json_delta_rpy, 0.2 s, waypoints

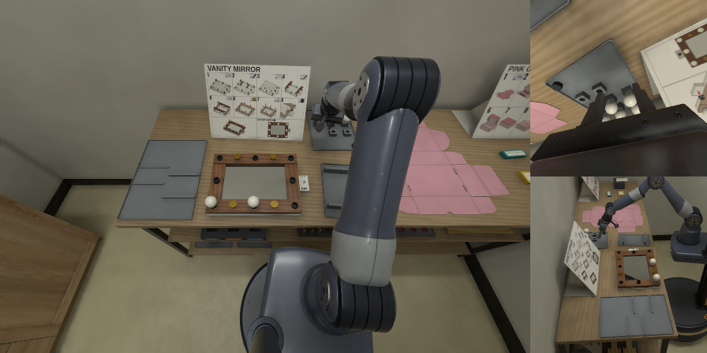R 675 59 908, 37 0 -93, 3 100 1, 50. Base. Camera 9 167 1515, 52 10 -85, 20 -98 0

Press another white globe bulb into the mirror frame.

{"arm": {"position": {"x": 55.9, "y": -28.3, "z": -1.3}, "rotation": {"roll": -0.5, "pitch": -1.5, "yaw": 0.8}}, "base": {"forward": 0.1, "left": -0.2, "turn_left": 0.0}}
